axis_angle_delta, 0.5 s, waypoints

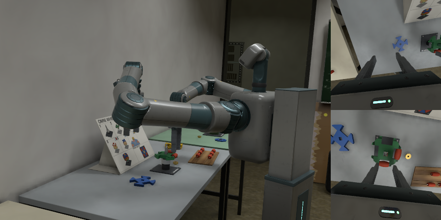R 447 93 121, 0 0 -100, 35 -94 0, 52. L 400 445 263, 0 0 -100, 34 -94 0, 75. Base. Camera -627 1360 540, 67 -73 -13, -73 -68 4

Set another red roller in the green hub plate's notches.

right position: 2.6 -11.2 1.6; rotation: -0.03 -0.04 1.00 2.3
left position: 0.0 0.0 0.0
base: 0.0 0.0 0.0
